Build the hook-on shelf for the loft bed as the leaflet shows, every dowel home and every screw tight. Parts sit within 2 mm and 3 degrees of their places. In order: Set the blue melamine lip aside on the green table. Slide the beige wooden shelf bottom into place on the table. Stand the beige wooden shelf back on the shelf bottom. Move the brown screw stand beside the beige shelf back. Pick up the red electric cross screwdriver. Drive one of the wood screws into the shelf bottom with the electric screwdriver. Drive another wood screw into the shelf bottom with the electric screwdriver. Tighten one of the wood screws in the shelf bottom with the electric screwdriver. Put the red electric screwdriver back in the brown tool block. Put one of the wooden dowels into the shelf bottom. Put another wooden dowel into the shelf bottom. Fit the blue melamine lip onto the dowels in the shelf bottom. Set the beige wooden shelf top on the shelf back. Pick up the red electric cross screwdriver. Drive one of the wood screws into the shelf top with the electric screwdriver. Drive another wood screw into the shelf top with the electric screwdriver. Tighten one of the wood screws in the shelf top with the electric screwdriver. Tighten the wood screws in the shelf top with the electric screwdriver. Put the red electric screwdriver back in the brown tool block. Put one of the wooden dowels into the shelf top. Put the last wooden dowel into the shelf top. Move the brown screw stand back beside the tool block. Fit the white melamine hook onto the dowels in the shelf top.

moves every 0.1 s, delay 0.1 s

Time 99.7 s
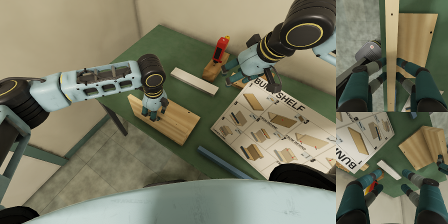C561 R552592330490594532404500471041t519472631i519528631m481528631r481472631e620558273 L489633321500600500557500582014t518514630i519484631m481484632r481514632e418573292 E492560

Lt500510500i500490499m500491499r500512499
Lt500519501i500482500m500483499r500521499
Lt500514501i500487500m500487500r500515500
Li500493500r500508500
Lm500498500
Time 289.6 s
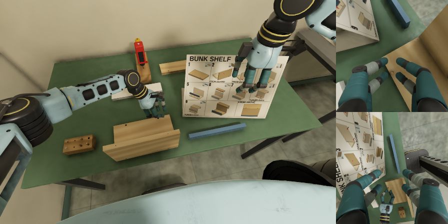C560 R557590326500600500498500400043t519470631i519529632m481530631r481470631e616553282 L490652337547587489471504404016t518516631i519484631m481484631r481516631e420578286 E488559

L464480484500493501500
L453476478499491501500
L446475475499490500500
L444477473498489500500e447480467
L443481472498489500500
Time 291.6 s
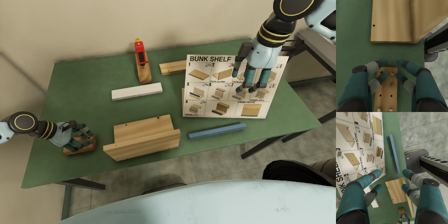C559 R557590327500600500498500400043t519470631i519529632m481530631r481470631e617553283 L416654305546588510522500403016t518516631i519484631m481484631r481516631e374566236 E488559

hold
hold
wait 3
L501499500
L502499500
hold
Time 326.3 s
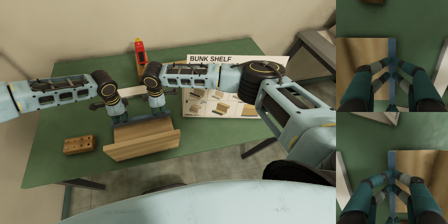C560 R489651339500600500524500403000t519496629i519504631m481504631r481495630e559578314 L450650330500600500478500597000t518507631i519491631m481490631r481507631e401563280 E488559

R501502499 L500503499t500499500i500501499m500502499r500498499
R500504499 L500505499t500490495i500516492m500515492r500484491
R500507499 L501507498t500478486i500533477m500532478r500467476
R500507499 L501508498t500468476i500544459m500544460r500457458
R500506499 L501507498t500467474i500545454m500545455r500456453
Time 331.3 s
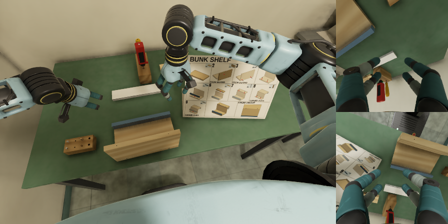C560 R507607332500600501411500454045t519469631i519531632m481531632r481469631e580565313 L424621335498588548404484524052t519535632i519467631m481467631r481533631e378556251 E488559

R540490491499524500500t500498500i500502500m500502500r500498500 L467462504511482489500
R541491491499524500500t500493500i500507500m500508500r500492500 L469466504510484490500
R541491490499524499500t500498500i500502500m500503500r500498500 L473471503508487492500
R541492490499524499500t500493500i500508500m500508500r500492500 L481480502506491495500
R541493490499524499500t500498500i500503500m500503500r500497500 L490489501
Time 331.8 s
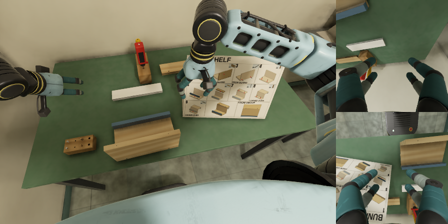C559 R524602328500600501400500491060t519462631i519538632m481538632r481462631e597562304 L410605337496580560400498496067t519541632i519458631m481459631r481541631e373554237 E488559

R541492491500525500500t500493500i500507500m500507500r500493500
R541491492500525500500t500497499i500503499m500503499r500497499
R541490492500525500500t500493499i500507499m500507499r500493499 L501499499500500500500
R542491491499524500500t500497500i500504500m500503500r500496500
R541492490499524500500t500494500i500507500m500506500r500494500
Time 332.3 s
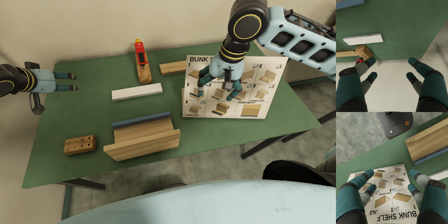C560 R539599325500600501403499524073t519455631i519545631m481545631r481455631e608560294 L408603338496579562400500494067t519541632i519458631m481459631r481541631e373554236 E488559

R541493490499524500500t500499500i500502500m500502500r500498500
R541494491499524499500t500495500i500505500m500505500r500495500
R542495492499524499500t500498500i500502500m500503500r500497500
R542495493500524499500t500495500i500505500m500505500r500495500
R542495494500525500500t499498500i500503500m500503500r500497500
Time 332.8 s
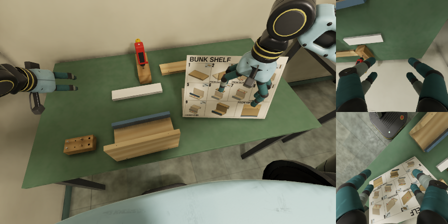C559 R556596322500600500417500556086t519449631i519551631m481551631r481449631e618556279 L408603338496579561400500494067t519541632i519458631m481459631r481541631e373554237 E488559

R542496494500525500500t499496500i500504500m500504500r500496500e512493462
R542497494500525500500t500498500 Le501499501
R543498494500524500500t500497500i500503500m500503500r500497500e508495464
R544498494500524499500i500503500m500503500r500497500
R544499493500524499500r500498500
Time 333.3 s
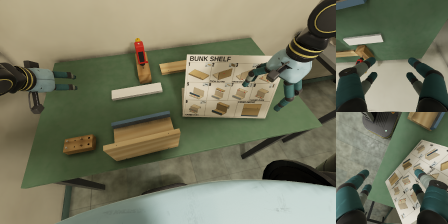C559 R574594320499600500442499582095t519444631i519555631m481555631r481445631e624551262 L408602338496579561400500494067t519541632i519458631m481459631r481541631e373554237 E488559

R543498493500524499500t500499500r500498500
R543498493500524500500t500499500r500499500
R542498493500525500500t500499500i500501500m500501500r500499500
R542499494500525500500t500499500
R542499495499525499500t500499500
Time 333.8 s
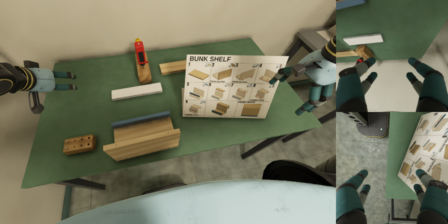C559 R592593318499600501474499597099t518442631i519558631m481558631r481442631e625548248 L408603338496579561400500494067t519541632i519458631m481459631r481541631e373553237 E488559

R542499495500524499500e499499483
R541499495500524499500
R541499494500524500500
R542499494500524500500
R543499493500524499500
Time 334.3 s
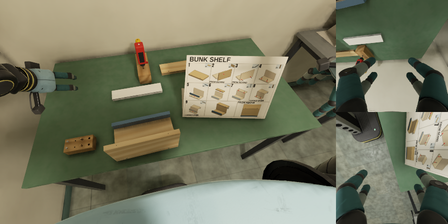C559 R610594316499600500509500600101t518441631i519558631m481559631r481441631e624548241 L408603338496579561400500494067t519541632i519458631m481459631r481541631e373554237 E488559

R543498493500524499500
R543498494500525499500
R543498495500525499500
R542497495500525499500
R542497495500524499500
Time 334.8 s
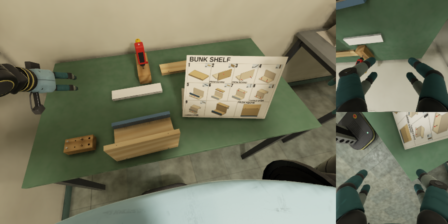C559 R630593314499600500547500588101t518441631i519558631m481559631r481441631e623546237 L408603338496579561400500494067t519541632i519458631m481459631r481541631e373554237 E488559

R537496495500521499500e500502503
R531497495500518499500
R520498496500512499500
R511498497
hold
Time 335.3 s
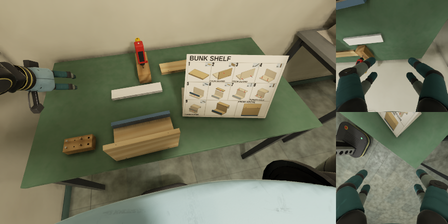C559 R643591312499600500568500573101t518441631i519558631m481559631r481441631e623545238 L408602338496579561400500494067t519541632i519458631m481459631r481541631e373553237 E488559

hold
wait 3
R499500499
R498500499
hold
hold
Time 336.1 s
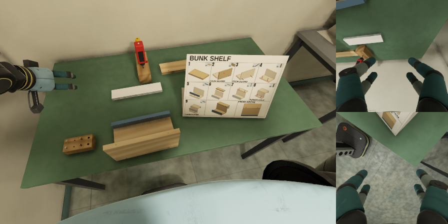C559 R644591312500600500569500572101t518441631i519558631m481559631r481441631e623545238 L408602338496579561400500494067t519541632i519458631m481459631r481541631e373553237 E488559

hold
hold
B501499503
B502498510
B503496521
B504494531
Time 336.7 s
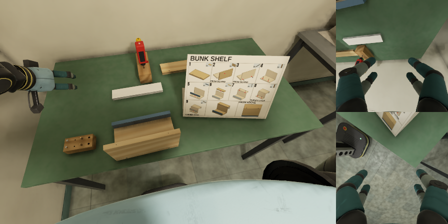C559 R644591312500600500569500572101t518441631i519558631m481559631r481441631e623545239 L408602338496579561400500494067t519541632i519458631m481458631r481541631e373553237 E488559

B506492541
R500499499 B508491550
B509489558
B510488565
B511487572
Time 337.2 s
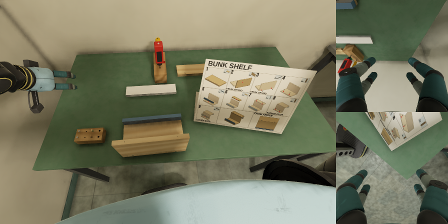C559 R644591312500600500569500572101t518441631i519558631m481559631r481441631e623545239 L408602338496579561400500494067t519541632i519458631m481458631r481541631e373553237 E488559

B512486577
B513485582
B514484584
B514484586
B513484586
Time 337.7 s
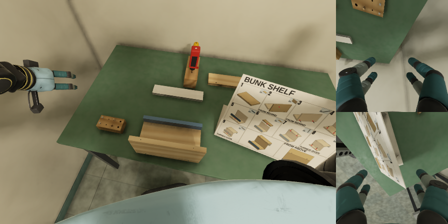C559 R644591312500600500569500572101t518441631i519558631m481559631r481441631e623545243 L408602338496579561400500494067t519541632i519458631m481458631r481541631e373553234 E488559

B513484586
B513484584
B513485581
B512486576
B511487570
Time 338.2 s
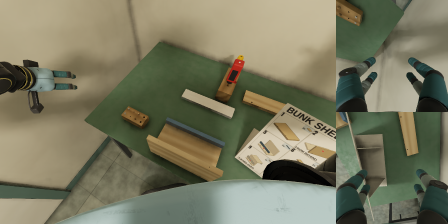C559 R644591312500600500569500572101t518441631i519558631m481559631r481441631e623545239 L408602338496579561400500494067t519541632i519458631m481458631r481541631e373553237 E488559

B510488563
B509490555
B507491547
B506493538
B504495528
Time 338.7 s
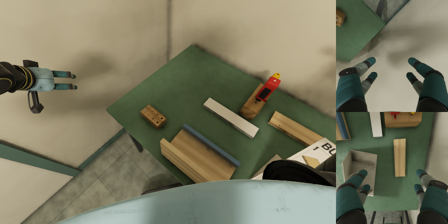C559 R644591312500600500569500572101t518441631i519558631m481559631r481441631e623545240 L408602338496579561400500494067t519541632i519458631m481458631r481541631e373553235 E488559

B503497517
B501498508
hold
hold
hold
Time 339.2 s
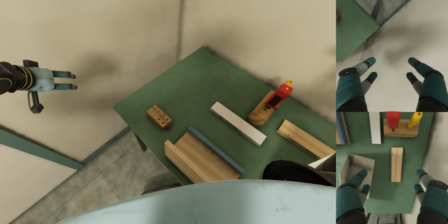C559 R644591312500600500569500572101t518441631i519558631m481559631r481441631e623545238 L408602338496579561400500494067t519541632i519458631m481458631r481541631e373553237 E488559

hold
hold
E493499
E473496
E442492
E407488
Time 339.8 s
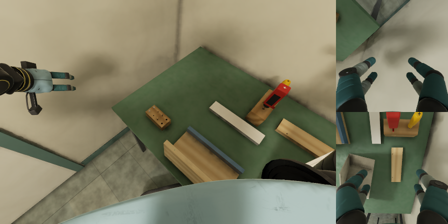C559 R642591316500600500567500574101t518441631i519558631m481559631r481441631e623545242 L405602335494579561400500491067t519541632i519458631m481458631r481541631e373553233 E486559

E377484
E357481
E348480
E352481
E368483
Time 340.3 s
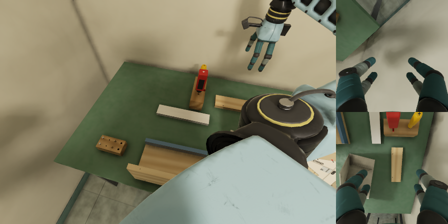C555 R571593381500600500514500599101t518441631i519558631m481559631r481441631e597547309 L364603264461579547423500437067t519541632i519458631m481458631r481541631e394555161 E452554

E395487
E431491
hold
hold
hold
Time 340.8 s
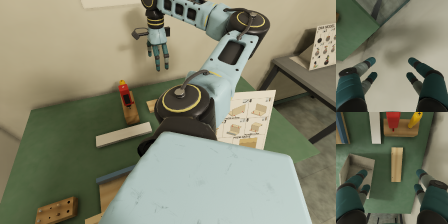C551 R486594396500600500462500593101t518441631i519558631m481559631r481441631e544548347 L366605190442579521465500406067t519541632i519458631m481458631r481541631e445556117 E422550

hold
hold
hold
R501511503
R501525508
R502543515500501500500
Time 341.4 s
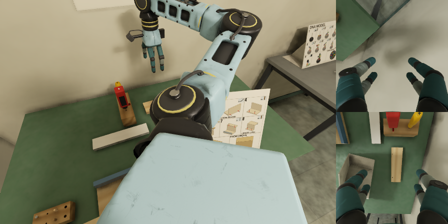C551 R484596396500600500461500592101t518441631i519558631m481559631r481441631e543548348 L367605189442579521466500406067t519541632i519458631m481458631r481541631e446556117 E421550

R503554520
R502561520
R502562516501501501500
R501561511
R501559507
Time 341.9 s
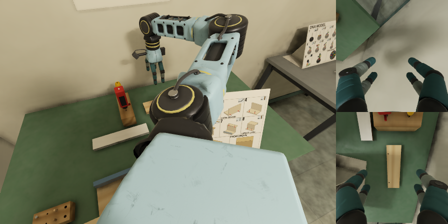C551 R484619403500600499463501593101t518441631i519558631m481559631r481441631e539550350 L367605189442579521466500406067t519541632i519458631m481458631r481541631e446556117 E421550

R500557504
R499557502
R499557500
R499556499501500500500
R500548498
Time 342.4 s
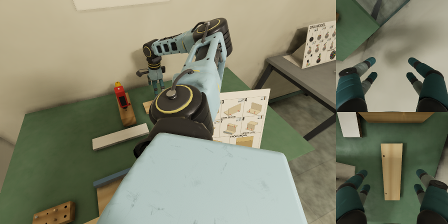C551 R484644405500600499463501593101t518441631i519558631m481559631r481441631e532554354 L367605189442579521466500406067t519541632i519458631m481458631r481541631e446556117 E421550

R502538498
R502522498
R502510499
R501502499
hold
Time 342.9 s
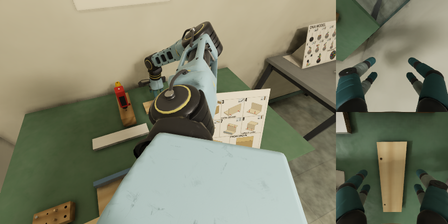C551 R484656405500600500463500593101t518441631i519558631m481559631r481441631e525557356 L367605189442579521466500406067t519541632i519458631m481458631r481541631e446556117 E421550

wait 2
R500505499
R500512499
R500520499
R500525498
R501526498
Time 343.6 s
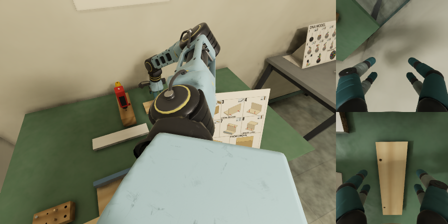C551 R484661405500600500463500593101t518441631i519558631m481559631r481441631e521560357 L367605189442579521466500406067t519541632i519458631m481458631r481541631e446556117 E421550

R501524498
R501521499
R500519499
R500515499
R499511499
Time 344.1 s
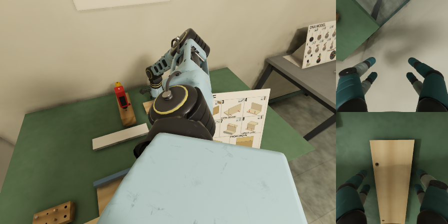C551 R484670405500600500463500593101t518441631i519558631m481559631r481441631e516563358 L367605189442579521466500406067t519541632i519458631m481458631r481541631e446556117 E421550

R500506499
hold
hold
hold
Rt500505500i500496500m500496500r500505500
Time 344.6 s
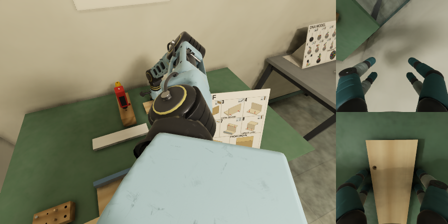C551 R484673405500600500463500593101t518441631i519558631m481559631r481441631e514565358 L367605189442579521466500406067t519541632i519458631m481458631r481541631e446556117 E421550

hold
Rt500505500i500496500m500496500
Rt500505500i500496500m500496500r500504500
Rt500505500i500496500m500496500r500505500
Rt500505500i500496500m500496500
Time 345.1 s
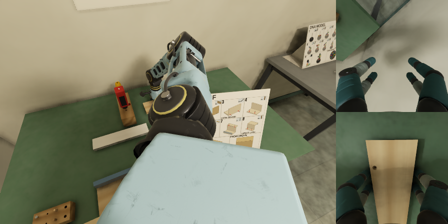C551 R484673405500600500463500593089t518448631i519554631m481554631r481447631e514565358 L367605189442579521466500406067t519541632i519458631m481458631r481541631e446556117 E421550

Rt500505500i500496500m500496500r500505500
Rt500505500i500496500m500496500r500505500
Rt500505500i500495500m500496500r500505500
Rt500501500m500496500r500505500
R501498499t500499500i500500499m500495500r500505500
R501492499t500508500i500489500m500490500r500510500
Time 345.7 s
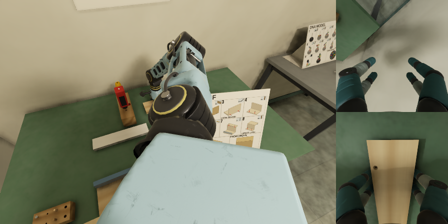C551 R484673405500600500463500593078t519455631i519549631m481549631r481454631e514565358 L367605189442579521466500406067t519541632i519458631m481458631r481541631e446556117 E421550

R501483499t500525497i500464496m500465496r500535495
R501471499t500540491i500443483m500443483r500556481
R501463499t500543487i500437475m500437475r500561473
R501463499
R500468499
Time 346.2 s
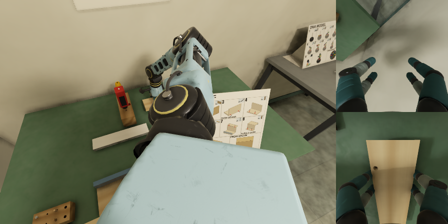C551 R484664404500600500463500593072t519458630i519547631m481546631r481458631e522559357 L367605189442579521466500406067t519541632i519458631m481458631r481541631e446556116 E421550

R500480499t500541488
hold
hold
hold
hold
